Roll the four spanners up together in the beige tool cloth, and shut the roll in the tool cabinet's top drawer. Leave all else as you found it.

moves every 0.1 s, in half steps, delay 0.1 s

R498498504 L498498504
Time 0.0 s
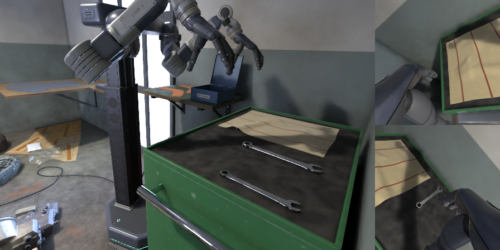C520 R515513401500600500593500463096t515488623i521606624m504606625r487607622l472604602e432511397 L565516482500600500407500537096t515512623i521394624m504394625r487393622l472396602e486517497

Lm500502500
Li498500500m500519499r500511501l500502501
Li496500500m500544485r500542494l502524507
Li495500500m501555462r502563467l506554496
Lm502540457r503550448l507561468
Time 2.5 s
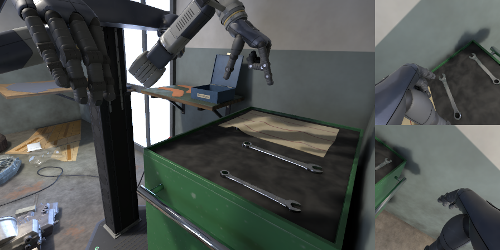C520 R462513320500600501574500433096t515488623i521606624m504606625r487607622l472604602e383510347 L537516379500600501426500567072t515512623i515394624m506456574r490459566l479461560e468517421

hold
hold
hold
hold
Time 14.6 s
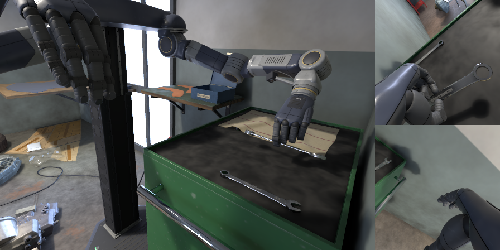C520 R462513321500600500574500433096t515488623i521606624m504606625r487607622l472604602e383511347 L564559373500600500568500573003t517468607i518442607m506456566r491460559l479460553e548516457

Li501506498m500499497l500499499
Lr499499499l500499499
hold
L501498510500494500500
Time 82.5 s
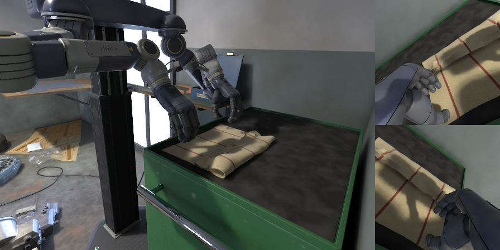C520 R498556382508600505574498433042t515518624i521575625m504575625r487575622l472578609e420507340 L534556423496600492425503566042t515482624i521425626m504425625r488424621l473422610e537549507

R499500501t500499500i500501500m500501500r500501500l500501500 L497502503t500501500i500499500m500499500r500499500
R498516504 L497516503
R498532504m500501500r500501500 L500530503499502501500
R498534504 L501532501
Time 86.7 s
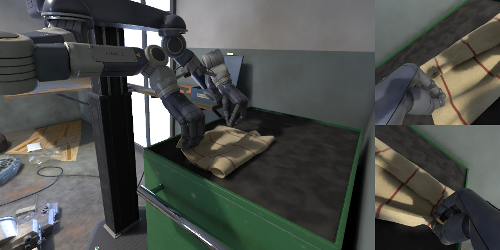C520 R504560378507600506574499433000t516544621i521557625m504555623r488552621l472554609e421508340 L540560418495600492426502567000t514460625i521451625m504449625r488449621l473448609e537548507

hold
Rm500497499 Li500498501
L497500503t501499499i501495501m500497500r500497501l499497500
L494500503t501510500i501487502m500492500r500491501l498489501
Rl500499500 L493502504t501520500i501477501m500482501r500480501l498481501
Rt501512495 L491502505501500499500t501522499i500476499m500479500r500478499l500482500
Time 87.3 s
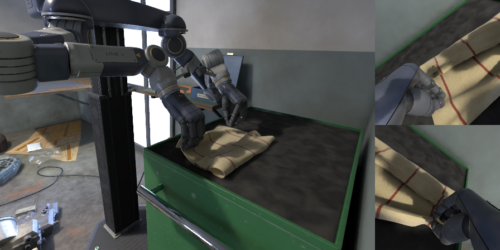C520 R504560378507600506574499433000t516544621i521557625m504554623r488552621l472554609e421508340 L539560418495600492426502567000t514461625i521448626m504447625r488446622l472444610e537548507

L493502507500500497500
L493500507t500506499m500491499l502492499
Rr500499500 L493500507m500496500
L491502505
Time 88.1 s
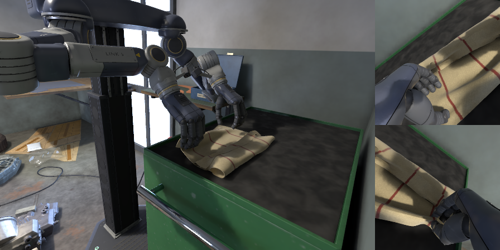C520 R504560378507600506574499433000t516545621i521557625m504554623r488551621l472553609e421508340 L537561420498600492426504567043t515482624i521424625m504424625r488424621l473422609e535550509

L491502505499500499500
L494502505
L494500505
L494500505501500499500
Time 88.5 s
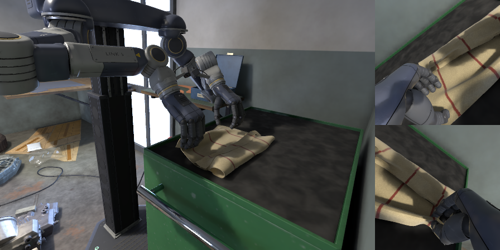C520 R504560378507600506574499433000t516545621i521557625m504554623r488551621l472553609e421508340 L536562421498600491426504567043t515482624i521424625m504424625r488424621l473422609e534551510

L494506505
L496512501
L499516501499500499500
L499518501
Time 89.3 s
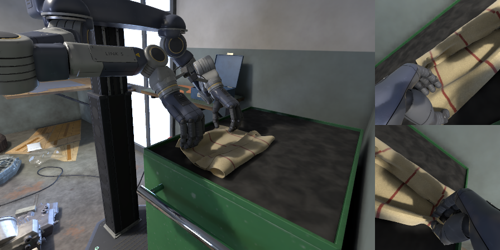C520 R503560378507600506574499433000t516545621i521557625m504554623r488551621l472553609e421508340 L535565422499600491426505567043t515482624i521424625m504424625r488424621l473422609e531552512

L504506496t502479496i499511498m500506498
L504506496t502479495i499511498m500507498r500503500l500503500
L504502496t501486496i500508498m500506499r500503500l500504500
L503500497t500492498i500506499m500505500r500504500l500505500
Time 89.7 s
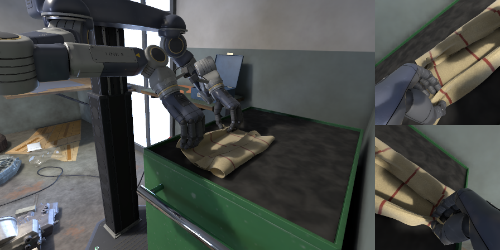C520 R504560378507600506574499433000t516545621i521557625m504554623r488551621l472553609e421508340 L536566421499600492426505567016t517463620i520435623m504430623r488430621l473428609e531552511

L501500499t500495499i500505499m500505500r500505500l500505500
L501500499t500496500i500504500m500504500r500504500l500504500
L503500497t500496500i500504500m500504500r500504500l500504500
L503500497t500496499i500505499m500504500r500504500l500504500
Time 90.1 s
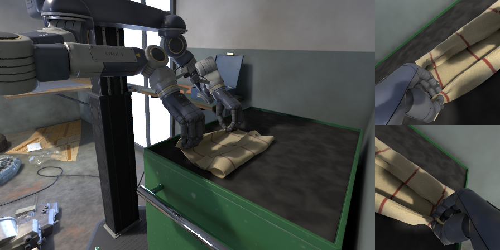C520 R503560378507600506574499433000t516545621i521557625m504554623r488551621l472553609e421508340 L537566420499600492426505567002t517455619i520441622m504437623r488436621l472434609e531552511

L503498497t500495498i500506499m500504500r500504500l500504500
L503498497t500494498m500503500r500504500l500503500
L503500497i500507498m500503500l500502500
L503500497t500493498i500507498r500502500l500502500
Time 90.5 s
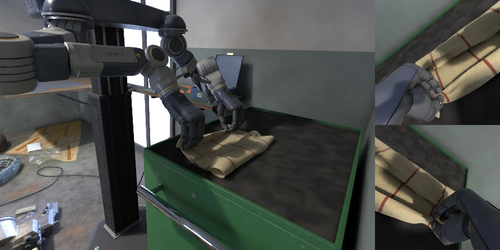C520 R504560378507600506574499433000t516545621i521557625m504554623r488551621l472553609e421508340 L538566419499600492426505567000t517455619i521441624m504441623r488440621l472439609e532552510

L503500497t500492497i500508498m500502500r500502500l500502500e509492498
L504500496m500502500r500502500l500502500
Lt501491497i499509497m500502500r500502500l500502500
Li499509497m500502500r500502500l500502500
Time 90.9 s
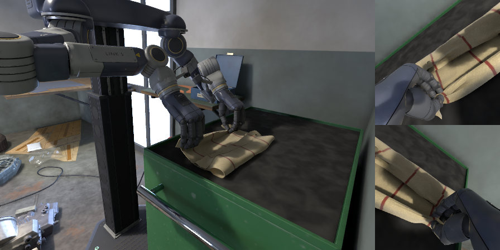C520 R503560378507600506574499433000t516545621i521557625m504554623r488551621l472553609e421508340 L539566418499600492426505567000t517455620i521442624m504444623r488443621l472441609e533551510

Li499510497m500502500
Lt501490496m500503500r500502500l500502500
Li500511496
Lt501489495i500511496m500503499r500502500
Li500512496l501501500
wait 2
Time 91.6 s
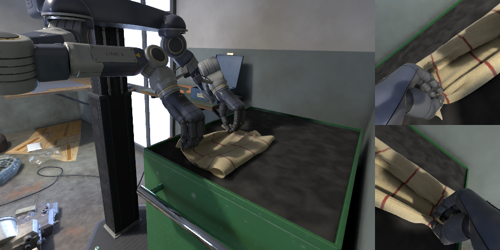C520 R504560378507600506574499433000t516545621i521557625m504554623r488551621l472553609e421508340 L539566418499600491426505567000t517455621i521442625m504446623r488447621l472445609e534551510

L499496501501500501500t500488495m501503499l500501500
L500490500
L503484500501500501500r500501500
L503482500501500504500
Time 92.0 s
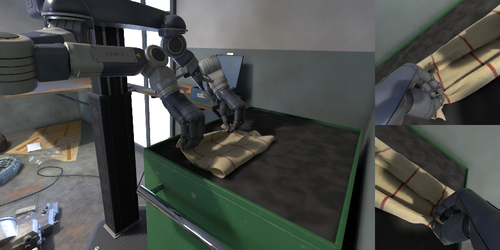C520 R504560378507600506574499433000t516545621i521557625m504554623r488551621l472553609e421508340 L539564418499600492426504567000t517454621i521442625m504446624r488447621l473446609e534550509

L503480500501500504500
L503480500501500504500
L501488501500500503500
hold
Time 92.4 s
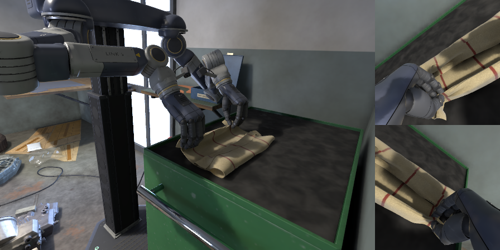C520 R504560378507600506574499433000t516545621i521557625m504554623r488551621l472553609e421508340 L540560418495600493426501567000t517454621i521442625m505446624r488448621l473446609e537548506

Lt500489495
hold
hold
R503476494 L502474496
R509452486499502499500 L508450488
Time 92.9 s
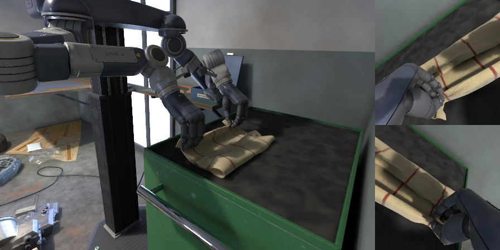C520 R504560378507600506574499433000t516545621i521557625m504554623r488551621l472553609e421508340 L540560417495600493426501567000t517454621i521442625m505446624r488448621l473446609e537548506

R519442477 L519442477
R530442467e509464498 L530444467e543452458
R543452458e513468499 L543452458e537452461
R553466452e520482501 L553464452e529462463
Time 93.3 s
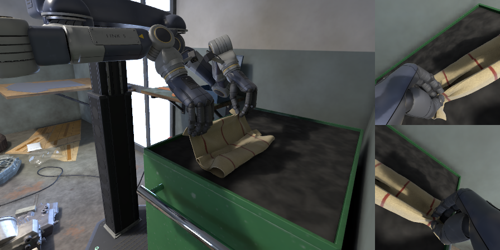C520 R509547371507600505574498432000t516545621i521557625m504554624r488551621l472553609e422502339 L546547411495600493426501567000t517454621i521442625m505446624r488448621l473446609e545540498

R553486449e521494502 L555484450e519474467
R552504450e522504504 L553504452e510486475
R546520455e524514505 L547520457499500499500e502496482
R541532462e524520505 L541532462e498504486
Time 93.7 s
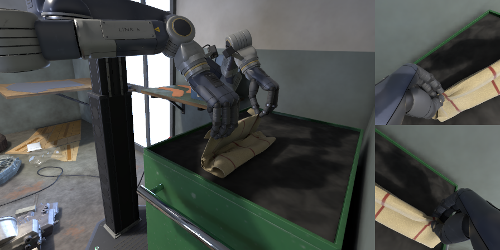C520 R522546360507600505574499432000t516545621i521557625m504554624r488551621l472553609e426500340 L558546400495600493426501567000t517454621i521442625m505446624r488448621l473446609e550533490

R534540469e518520505 L534542469
R525544477 L526546479
R515540484 L519542485
R510536491 L512536489
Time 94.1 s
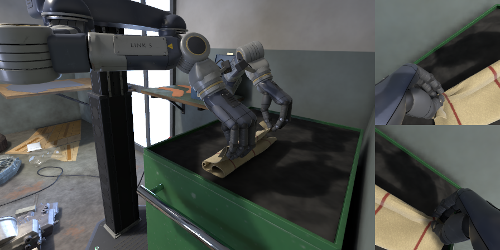C520 R529555353507600505574499432000t516545621i521557625m504554624r488551621l472553609e430504341 L565555393495600493426501567000t517454621i521442625m505446624r488448621l473446609e549535488

R509532492 L506532492
R506528495 L506528495
R502516496t501506498i499492498m501500500r500503501l500502500 L503518497t499494498i499508497m499500500r500498500l500498500
Rt500496501i499499499m500504501r500507501l500506500 Lt498505501i499502499m500496501r500494500l500494500
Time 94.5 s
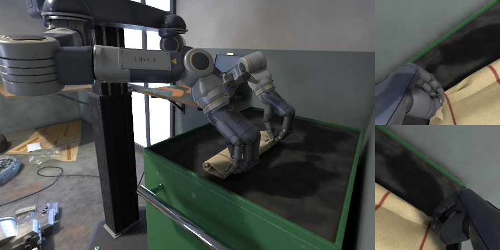C520 R531562351507600505574498432000t516544621i521557625m504554624r488551621l472554609e432509342 L567562391495600493426501567000t517455621i521442625m505446624r488448621l473446609e547538487

Rt499489503i500503500m500506502r500509500l501507500 Lt498512503i500498500m500493501r500491500
Rt500489503i500504500m500506501r500507500l501506500 Lt498513503i500497500l500493500
Rt500491502l500505500
R499494501t500497500 L499496501m500499501
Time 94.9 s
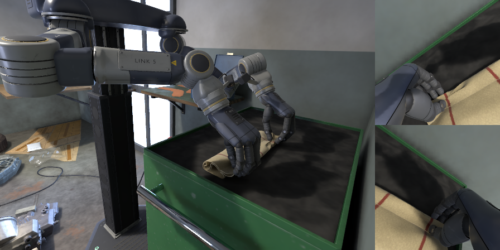C520 R531562351507600505574498432011t515534624i521560625m504560625r488561622l473561609e431509342 L567562391495600493426501567011t515466624i521440625m504440625r488439621l472438609e547538487

R501478499t500499500 L501482499t500501500
R503460497t500496500i500504500m500504500r500504500l500504500e510476499 L503466497
R497452500497502497500t500488500i500513500m500512500r500513500l500512500e503472497 L503458497
R487452506495502494500t500486500i500515500m500514500r500511500l499514500e490480495 L500456500t500504500i500496500m500495499r500495500l500495500
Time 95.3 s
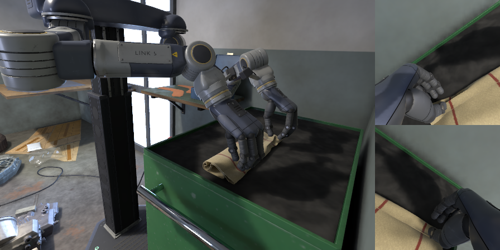C520 R531556351508600505574498432018t515530624i521563625m504563625r488564622l472566609e432507342 L568557391495600493426502567014t515468624i521439625m504439626r488439621l472436609e548537486

R465462518484502482500t500489500m500511500r500510500l500511500e465490491 L491456508t500513500i500487500m500487499r500487500l500487500
R443476530473504473500r500505500e448506491 L481458518t500520500i500480500m500484500r500480500l498480500
R430482539468504467500 L478464523t500525500i500475500m500481501r500475500l500480500
R429484543468504465500 L478474523t500519500i500482500m500481500l501486499e505492512
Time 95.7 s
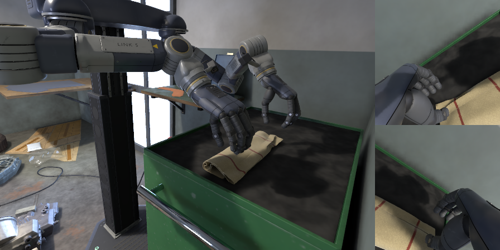C520 R523549354523597489570476433044t515518624i521576625m504576625r487576622l472579610e425504340 L566548393496600493426502567044t515483624i521423625m504425625r488422622l471419610e550533486

R439488540475502469500 L487488515i500490500m500486500r500490500e502494509
R455492530480502478500 Ll501495498e501498501
R477498516489502488500
hold
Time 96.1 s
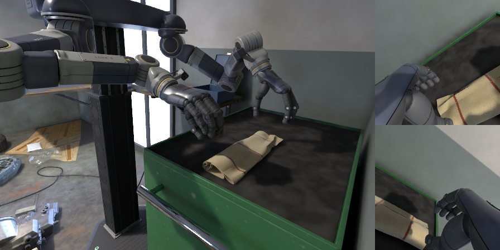C520 R512546361542586472561450438045t515517624i521576625m504577625r487576622l472579610e415511340 L564546395496600493426502567075t515498624i521409625m504408625r488408622l473409609e551532487

R499500501
hold
hold
hold
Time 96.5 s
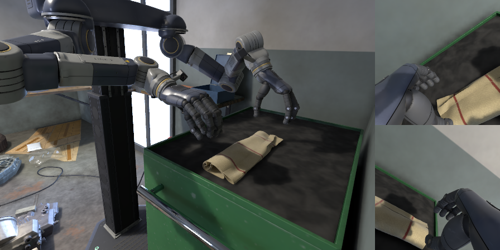C520 R512546361542586472561450438045t515517624i521576625m504577625r487576622l472579610e415512340 L564546395495600493426501567075t515498624i521408625m504408625r488408622l473408608e551531487

L499498501
R497498503
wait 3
B496500500
B486500500
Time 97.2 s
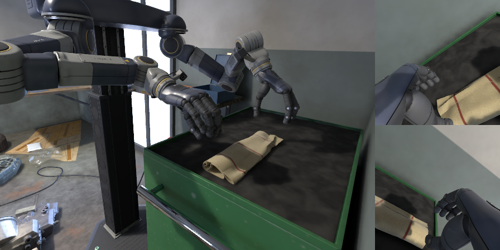C520 R512546361542586472561450438045t515517624i521576625m504577625r487576622l472579610e415512340 L564546395495600493426501567075t515498624i521408625m504408625r488408622l473408608e551531487

B472500499
B459500499
B449501499
B443501499
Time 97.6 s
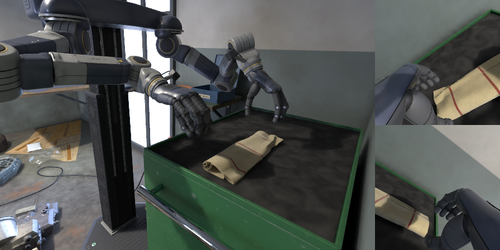C520 R504546368541587472561451438045t515517624i521576625m504577625r487576622l472579610e406512348 L556547402495600493426501567075t515498624i521408625m504408625r488408622l473408608e543531495

B442500499
B445500499
B452500499
B463500499
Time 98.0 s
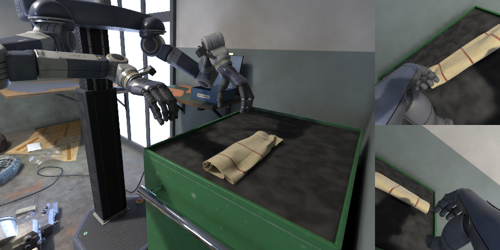C520 R484546386542586471560450438045t515517624i521576625m504577625r487576622l472579610e388512365 L536546420496600493426502568075t515498624i521408625m504408625r488408622l473408608e524531511

B477500499
B491501500
hold
hold
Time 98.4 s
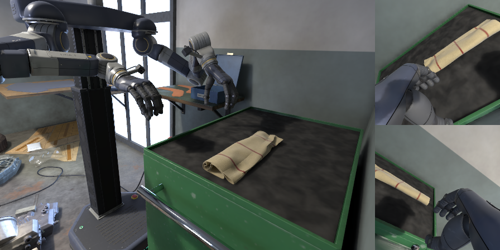C520 R475545394542586471560450438045t515517624i521576625m504577625r487576622l472579610e379512373 L528545427496600492426502568075t515498624i521408625m504408625r488408622l473408608e516531518

hold
hold
hold
hold
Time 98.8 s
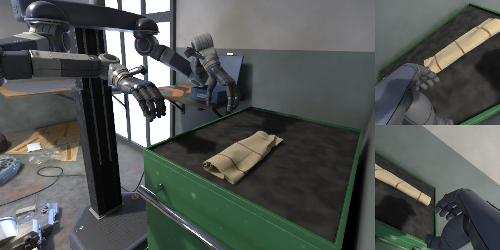C520 R477546393541586472560450437045t515517624i521576625m504577625r487576622l472579610e379512373 L529546426495600493426501568075t515498624i521408625m504408625r488408622l473408608e517531519

hold
hold
hold
R497516524490500492500 L519502488t500504500i500496500m500496500r500496500l499495498
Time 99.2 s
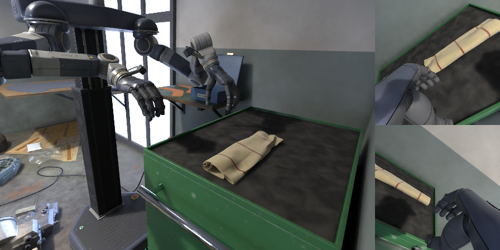C520 R476546393542586471560450438045t515517624i521576625m504577625r487576622l472579610e379512373 L529546427495600493426501568075t515498624i521408625m504408625r488408622l473408608e516531519

R496536549479500486500 L541506474t500512500i500491501m500488500r500490500l500493497
R500552571470502479500e572568526 L558512460500500497500l500493497
R503564581466502474500 L572516451i500495500r500492500l499493496
R510570585463500471500e572606564 L577516448500498497500i500496499
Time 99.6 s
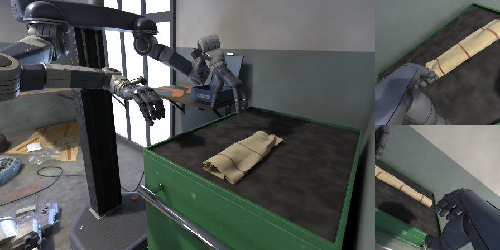C520 R476553402549577460554437445045t515517624i521576625m504577625r487576622l472579610e388521376 L537548421496600493427502568094t515508624i521400626m504398626r488400622l473402606e517529515

R517572584462500470500e540626585 L577516448500498497500
R528574575466500469500e515622597 L575514448499500496500
R539574564470500467500e502608603 L573512450499500496500
R547570552472500469500e501588605 L561512458499498496500
